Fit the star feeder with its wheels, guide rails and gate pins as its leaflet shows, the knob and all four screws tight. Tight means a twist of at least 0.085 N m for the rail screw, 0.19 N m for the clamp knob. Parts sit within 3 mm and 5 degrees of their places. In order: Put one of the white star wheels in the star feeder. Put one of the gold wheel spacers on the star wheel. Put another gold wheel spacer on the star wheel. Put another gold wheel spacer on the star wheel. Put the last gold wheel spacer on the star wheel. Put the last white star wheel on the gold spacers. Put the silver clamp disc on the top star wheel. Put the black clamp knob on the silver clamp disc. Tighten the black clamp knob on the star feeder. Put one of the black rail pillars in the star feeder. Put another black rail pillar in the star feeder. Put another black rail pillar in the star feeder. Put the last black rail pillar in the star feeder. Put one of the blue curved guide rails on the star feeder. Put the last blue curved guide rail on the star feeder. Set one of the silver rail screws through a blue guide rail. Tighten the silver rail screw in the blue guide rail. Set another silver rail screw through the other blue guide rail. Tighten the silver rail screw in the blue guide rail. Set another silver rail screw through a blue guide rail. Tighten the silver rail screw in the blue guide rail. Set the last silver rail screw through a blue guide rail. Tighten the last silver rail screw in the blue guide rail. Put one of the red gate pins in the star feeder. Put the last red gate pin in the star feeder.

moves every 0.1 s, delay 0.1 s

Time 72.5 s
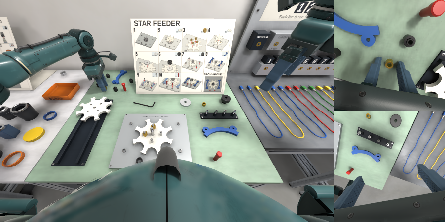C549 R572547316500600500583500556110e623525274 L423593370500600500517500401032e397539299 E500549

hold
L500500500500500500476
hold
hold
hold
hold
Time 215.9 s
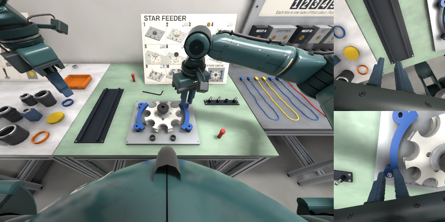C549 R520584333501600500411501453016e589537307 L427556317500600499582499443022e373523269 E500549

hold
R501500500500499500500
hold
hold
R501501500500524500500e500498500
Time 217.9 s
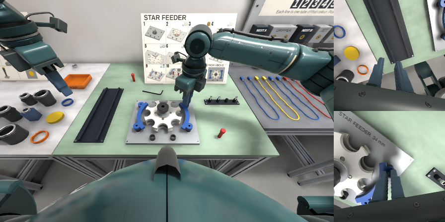C549 R520583332500600500575500566008e590535307 L427555317500600500582500443022e374522269 E500549

R501501501499557501500
R501501501499557501500
R501501502499557501500e499496500
R501501502499558501500
R501501502500557500500
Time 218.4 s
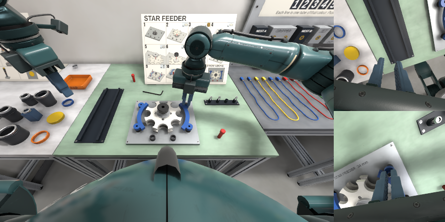C549 R520584332500600500594500465008e590534307 L427556317500600500582500443022e374522269 E500549

R501501501500557500500
R501501501499557501500
R501501501499553501510e502498499
R502501501500533500500
hold
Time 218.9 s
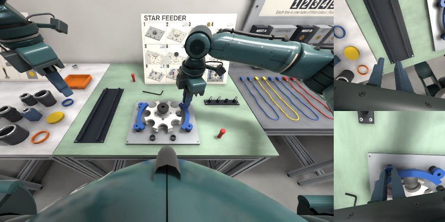C549 R520584332500600500519500402014e590533306 L427556317500600500582500443022e373522269 E500549

R500500500500501500500
R499499500500496500500
R499500500500476500500
R500500500501454499500
R500500500501445499500e500500500
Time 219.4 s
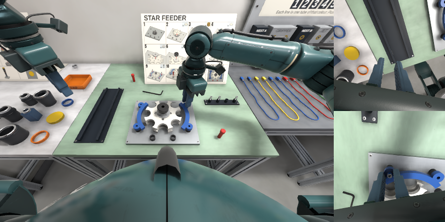C549 R520584332500600500539500408018e590534306 L427555317500600500582500443022e374522269 E500549

R500500500501442499500
R500500500501443499500
R500500500501443499500
R500499500501443499500e500500500
R500500500501443499500
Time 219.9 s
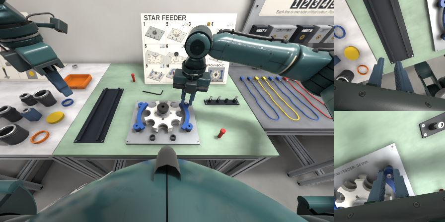C549 R521584332500600501600500492018e590535306 L427555317500600500582500443022e374522269 E500549

R500500500501443499500
R500501500500443499500e500500500
R500500500500442499500
R500500500501443499500
R500500500501443499500
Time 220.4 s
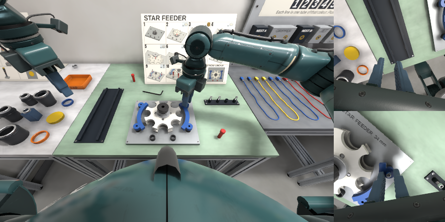C549 R521584332500600500552500585018e590535306 L427556317500600499582499443022e373523269 E500549

R500500500501444499500e500499500
R500500500501443499500
R500500500501443499500
R500500500501443499500
R500500500501443500500e499498500
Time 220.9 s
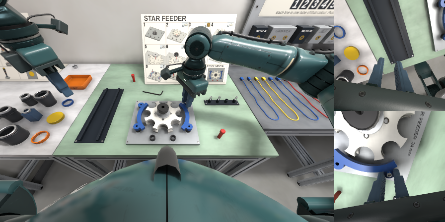C549 R521584332501600500449500586018e590536306 L427556317500600500582500443022e373523269 E500549

R500500500501444500500
R500499500501443499500
R500500500501443499500
R500500500501443499500e500500500
R500500500501443499500
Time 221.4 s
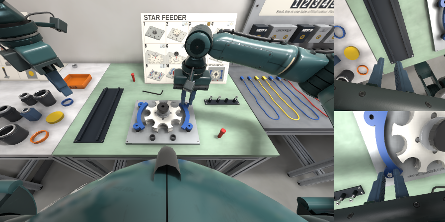C549 R520584332500600500400500495018e590536306 L427555317500600500582500443022e374522269 E500549

R500500500501447499482
R500501500500467500500
R500500500500488500500
hold
hold
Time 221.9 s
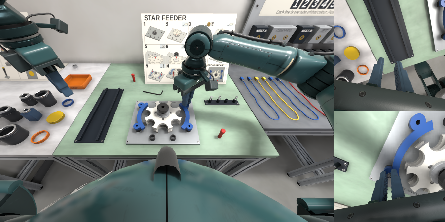C549 R520584332500600500422500437008e590537307 L427556317500600499582500443022e374522269 E500549

hold
R501501501500525500500
R501501501499549500500e500498500
R501501501499557501500
R501501501499558501500
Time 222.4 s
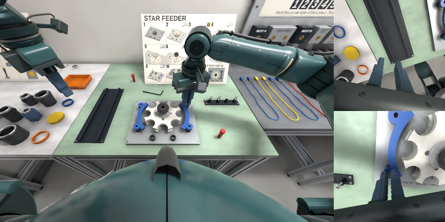C549 R520584332500600500402500478008e590537307 L427556317500600500582500443022e374523269 E500549

R501501501499559501500e501497500 Le500501500
R501501501499558500500
R501501501499559500500
R501501501499559500500
R501501501499558500500e500498500
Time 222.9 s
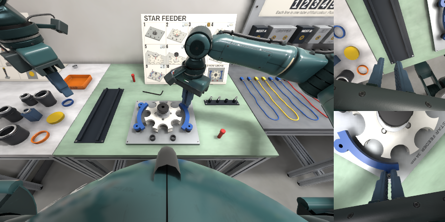C549 R520584332500600500436500577008e590536307 L427556317500600499582500443022e373523269 E500549

R501501501499558501500
R501501501500558501500
R501501501499558500500e499496500
R501501501499559500500
R501501501499559501500
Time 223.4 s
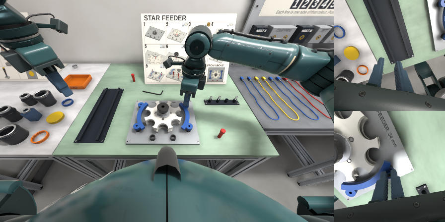C549 R520583332500600500539500592008e590535307 L427555317500600499582500443022e374522269 E500549

R501501501499558501500
R501501501499559501500
R501501501499558500500
R501501501499558500500e500496500
R501501501499558501500
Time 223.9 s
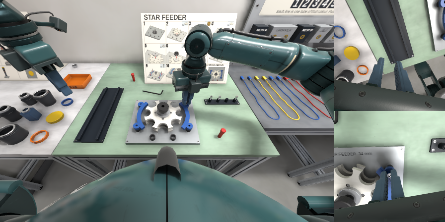C549 R520583332500600500600500509008e590535307 L427555317500600500582500443022e374522269 E500549

R501501501500559501500
R501501501500558501500
R501501501499559501500e502497499
R501501501499558501500
R501501501499554500510
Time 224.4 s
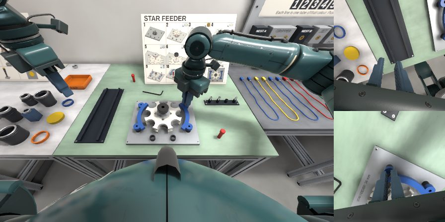C549 R520584332500600500554500416008e590534306 L427556317500600500582500443022e373523269 E500549

R501501501500535500500
R501501500500512500500
hold
R500500500500497500500
R500500500500476500500
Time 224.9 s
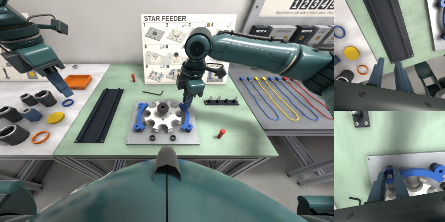C549 R521585332500600500516500401018e590534306 L427556317500600499582500443022e373523269 E500549

R500500500501454499500e500500500
R500500500501445499500
R499499500501444499500
R500500500501442499500e500501500
R500500500501443499500
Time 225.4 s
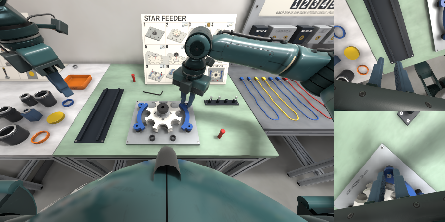C549 R520584332500600501587500450018e590535306 L427556317500600499582500443022e373523269 E500549

R500500500501443499500
R500500500500443499500e500499500
R500500500500443499500
R499500500501443499500
R500500500501443499500
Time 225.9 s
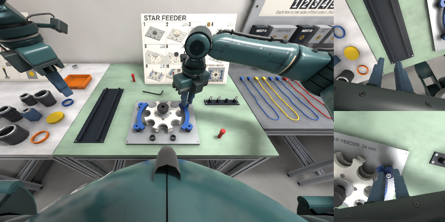C549 R520584332500600500584499554018e590535306 L427555317500600500582500443022e374523269 E500549

R500500500501443499500e500501500
R500500500501443499500
R500500500501443499500
R500500500500444499500e500500500
R500500500501443499500
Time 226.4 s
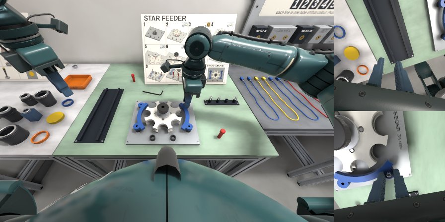C549 R520584332501600501490500600018e590536307 L427556317500600499582500443022e373523269 E500549

R500500500501443500500
R500500500501443499500e500500500
R500500500501444499500
R500500500501443499500
R500500500501442499500e500500500
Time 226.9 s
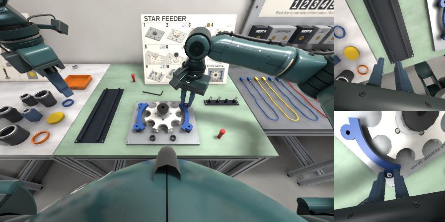C549 R520585332500600501408500538018e590537307 L427556317500600500582500443022e373523269 E500549

R500500500501443499500
R500500500501443499500
R500500500501447499482
R500500500500466500500
hold
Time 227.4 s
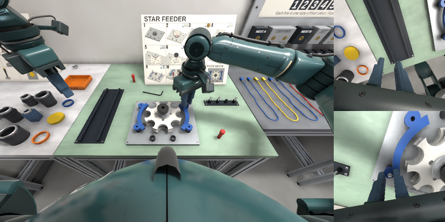C549 R520585332501600501419501441013e590538307 L427556317500600499582499443022e373523269 E500549

hold
hold
hold
R501500501500524500500e501495499
R501500501500549500500
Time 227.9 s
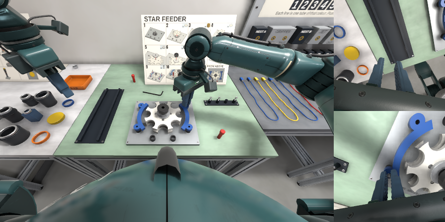C549 R520585332500600500419500441008e590538307 L427556317500600500582500443022e373523269 E500549

R501500501499557500500
R501500501499557501500
R501500501499558501500
R501500501499558500500e502497499
R501500501499558500500
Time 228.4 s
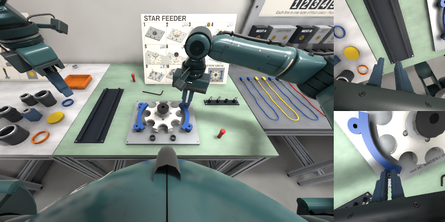C549 R520584332500600500410500543008e590537307 L427556317500600500582500443022e373523269 E500549

R501500501500559500500
R501500501500558500500
R501500501499558501500e500498500
R501500501499558501500
R501500501499558501500
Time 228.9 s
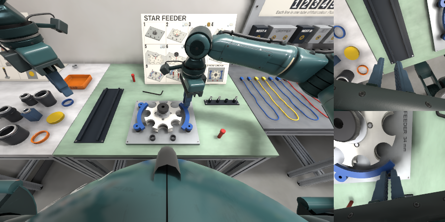C549 R520585332500600500497500600008e590537307 L427556317500600500582500443022e374523269 E500549

R501500501499558500500e499496500
R501500501499558500500
R501500501500557500500
R501500501500558501500
R501500501499558501500
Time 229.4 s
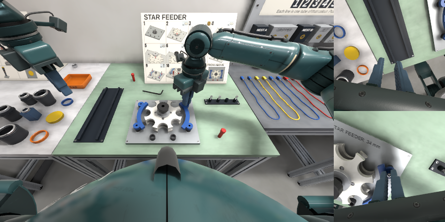C549 R520583332500600500587499549008e590534306 L427555317500600499582500443022e374522269 E500549

R501500501499557501500e500497500
R501500501499559500500
R501500501500559500500
R501500501500558501500e502498499
R501500501499558501500
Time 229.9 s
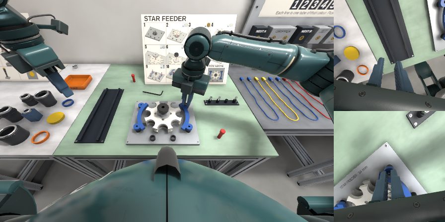C549 R520585332500600500584500446008e590535307 L427556317500600499582499443022e374523269 E500549

R501500501499558501500
R501500501499553500510e499496500
R501500501500534500500
R500500500500513500500
hold
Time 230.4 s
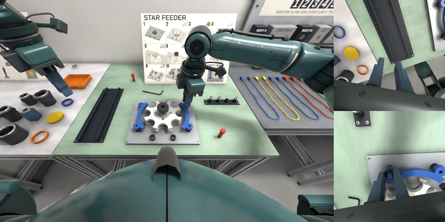C549 R520584332500600500516500401018e590533306 L427555317500600499582500443022e374522269 E500549

R500500500500496500500
R500500500501476500500
R500500500501454499500
R500500500501445499500
R500500500501443499500e500500500
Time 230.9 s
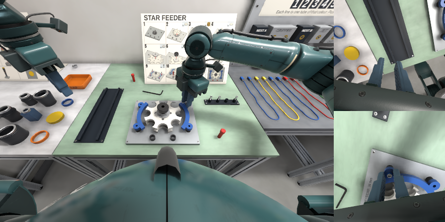C549 R520584332500600501558500419018e590534306 L427555317500600500582500443022e374522269 E500549

R500500500501443499500
R500500500501443499500
R500500500501443499500
R500500500501443499500e500499500
R500500500500442499500
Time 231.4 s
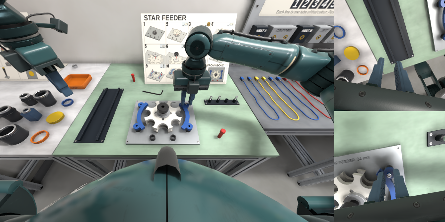C549 R520584332500600501599500514018e590535306 L427555317500600499582500443022e373523269 E500549

R500500500500443499500
R500500500501443499500
R500500500501443499500e500500500
R500500500501443499500
R500500500501443499500
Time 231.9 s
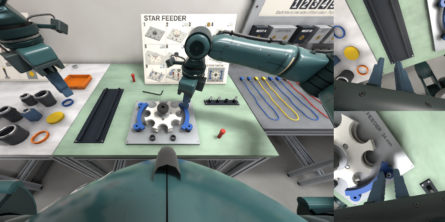C549 R520584332500600500533500594018e590536307 L427556317500600499582500443022e373523269 E500549

R500500500501444499500e500500500
R500500500501443499500
R500500500501443499500
R500500500501443500500e502500499
R500499500501443500500
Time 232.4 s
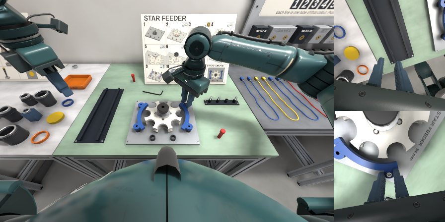C549 R520584332500600501432500573018e590537307 L427556317500600499582500443022e373523269 E500549

R500499500501443499500
R500500500501443499500
R500501500501443499500e500500500
R500500500501443499500
R500500500501447499482
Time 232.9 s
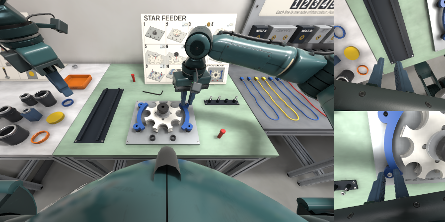C549 R520584332500600501404500473018e590537306 L427556317500600500582500443022e373523269 E500549

R500500500500467500500
R500500500500489500500
hold
hold
hold
R501500501500525500500e502496499
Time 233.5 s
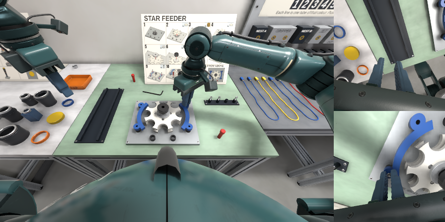C549 R520584332500600500422500437008e590538307 L427556317500600499582499443022e373523269 E500549

R501500501499549500500
R501500501499557501500
R501500501500558501500
R501500500499558500500e500498500
R501500500499558500500
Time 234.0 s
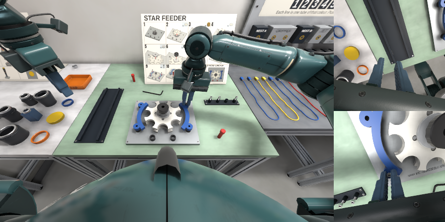C549 R520584332500600501403500523008e590537307 L427556317500600500582500443022e373523269 E500549

R501500500499556501500
R501500500499557501500e501498500 Le500500499
R500500500499558501500
R500500500499557500500
R500500501499557501500
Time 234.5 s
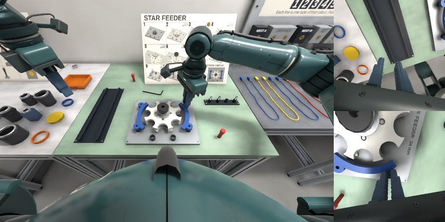C549 R520584332500600501475500597008e590536306 L427556317500600499582500443022e373522269 E500549

R500500501499557501500e500498500
R500500501499556501500 Le500504502
R500500501499557501500
R500500501500557501500e499495500
R500500501500558501500
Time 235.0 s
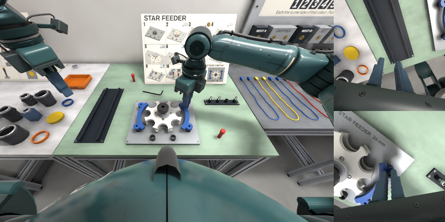C549 R520584332500600500575500567008e590536306 L427556317500600499582499443022e373523269 E500549

R500500502499557501500
R501500502499557501500
R501500502500557501500
R501500502500557500500e502496499
R501500502500557500500
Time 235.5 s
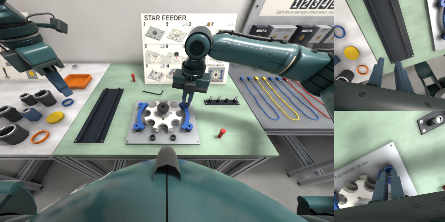C549 R520584332500600500594500465008e590535306 L427555317500600500582499443022e374523269 E500549

R501500502500558501500
R501500502499557501500
R502500501499553501510e502496499
R502500501500534500500
hold
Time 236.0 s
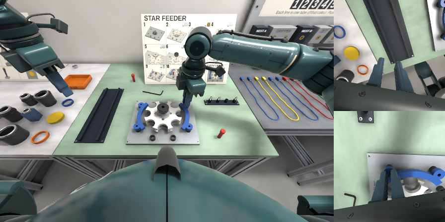C549 R521585332500600500519500402013e590534306 L427556317500600500582499443022e374523269 E500549

hold
R499500500500496500500
R500500500500478499500
R500500500501459499500
R500500500501451500500
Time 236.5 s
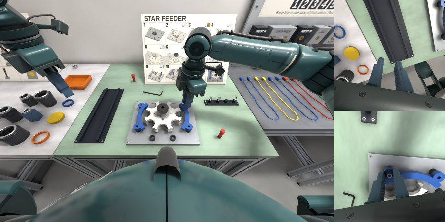C549 R521585332501600500537500407018e590534306 L427556317500600499582499443022e373523269 E500549

R500499500501449499500
R500499500501448499500e500500500
R500500500501449499500
R500500500501449499500
R500500500500448499500
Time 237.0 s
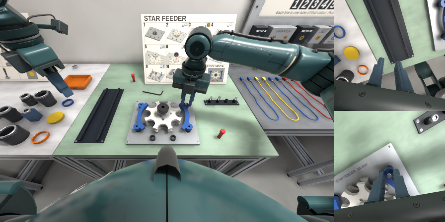C549 R521584332500600501598500479018e590535306 L427556317500600499582499443022e373523269 E500549

R500500500500449499500e500500500
R500500500501449499500
R500500500501449499500
R500500500500448499500e500499500
R500500500500449499500
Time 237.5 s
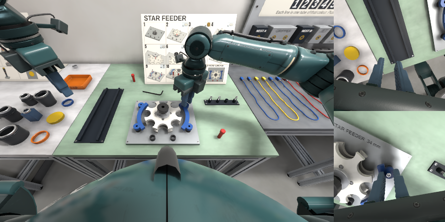C549 R520584332501600500572499570018e590536306 L427556317500600499582500443022e373523269 E500549

R500500500501449500500
R500500500501449500500
R500500500501452499482
R500500500501470499500e500498500
hold
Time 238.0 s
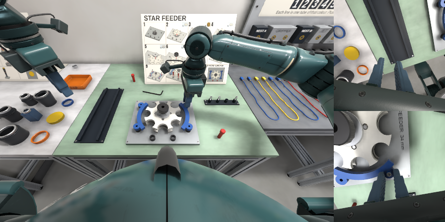C549 R520584332500600500488500599018e590537306 L427556317500600499582500443022e373523269 E500549

R500499500500499500500
hold
hold
hold
hold
R500500501500514500500
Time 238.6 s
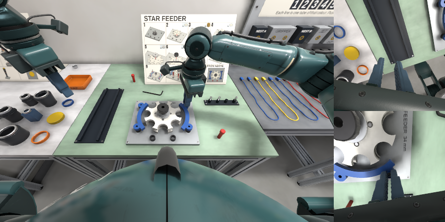C549 R521585332501600500485500599008e590536306 L427556317500600499582500443022e373523269 E500549

R500500501500528501500
R500500501500532501500
R500500501500533501500
R500500501500533500500e500498500
R500500501500531500500
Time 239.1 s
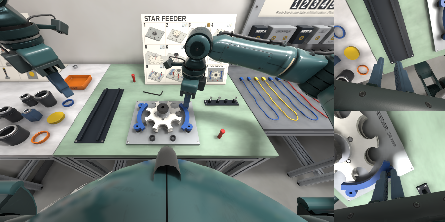C549 R521585332500600501535499594008e590537306 L427556317500600500582500443022e373523269 E500549

R500500501500524501500
R500500500500499500500
hold
hold
hold
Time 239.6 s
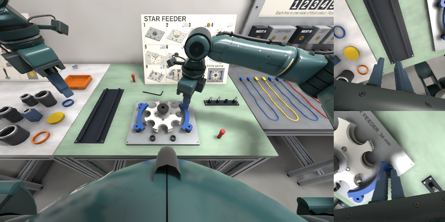C549 R520585332501600500550499587008e590537307 L427556317500600499582500443022e373523269 E500549

hold
R500500501500504500500
R500500502500509501500
R500500502500511501500
R500500502500509500500
R500500502500506500500
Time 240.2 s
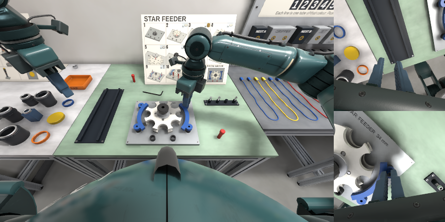C549 R520585332500600500559500581008e590537307 L427556317500600500582500443022e373523269 E500549

hold
hold
R500500500500500500500
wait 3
R500500500500500500511
hold
hold
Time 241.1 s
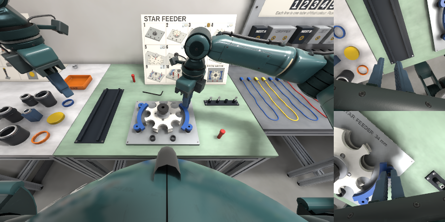C549 R520585332500600500561500579011e590537307 L427556317500600499582500443022e373523269 E500549

hold
hold
R500492501
R501481502501501500505
R513479506501499500500
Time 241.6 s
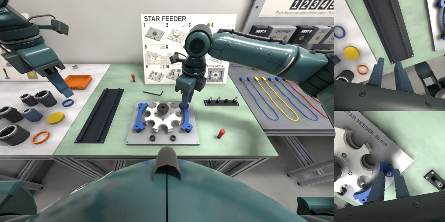C549 R520582332500600500562500579020e589536307 L427556317500600499582500443022e373523269 E500549

R529483512500497500500
R542489518500495500500
R550494522501493500500
R547501521501494500500
R539506517500495500500e518501487
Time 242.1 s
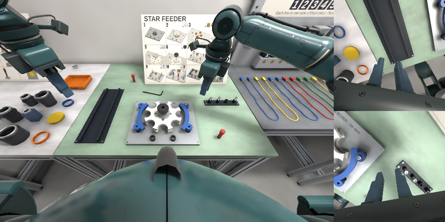C549 R540575341500600501555500584024e600534301 L427556317500600500582499443022e373523269 E500549

R524511511500497500500
R509514505
R502511501
R500505500
hold
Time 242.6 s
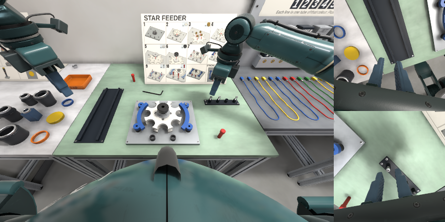C549 R549580344499600500552500586024e605535297 L427556317500600499582500443022e373523269 E500549

hold
R500507498500500499500
R499513497
R500514498
R500511499
